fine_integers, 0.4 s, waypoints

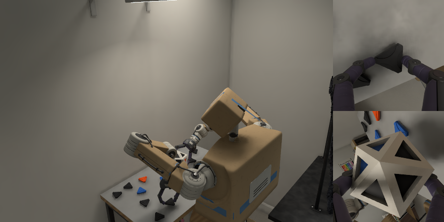R 438 -79 126, 8 85 -52, -45 -44 -78, 87, tips 0 -52 145, 0 52 146. L 304 146 38, 1 1 -100, -49 -87 -2, 43, tips 0 30 146, 0 -30 147. Base. Camera -529 935 1020, 67 -64 -38, -71 -70 -5
43760,-7875,12572,-20599,5317,1941,8694,0,-5183,14533,0,5171,14590,30404,14592,3826,-30234,8007,-167,4338,0,2996,14600,0,-3002,14652,0,0,0

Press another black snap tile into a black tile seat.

43730,-7865,12615,-20551,5346,1973,7278,0,-2323,14315,0,209,13527,32320,11653,12533,-31290,7852,-1851,2838,0,2012,14398,0,-1649,14352,45,-16,2
